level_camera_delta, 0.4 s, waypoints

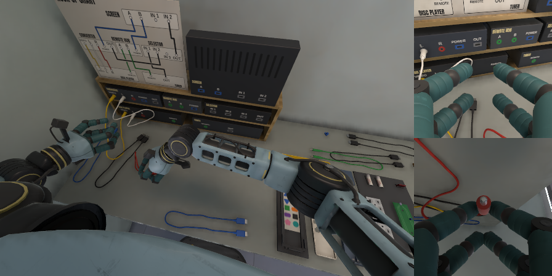R -198 523 236, -65 76 -4, 5 0 -100, 7, tips 19 -11 131, 19 13 131, -19 6 130, -19 -6 131. L -298 407 325, 43 31 85, 89 0 -46, 20, tips 19 18 131, 19 -18 131, -19 -18 131, -19 19 131. Base. Head 17 54. Camera 1422, 0 81 58, 100 0 0

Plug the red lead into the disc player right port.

R509508499501499501493t500504499i501492497m500494498r500506498 L500500500500500500499t500500500i500500500m500499500r500500500 B500500500
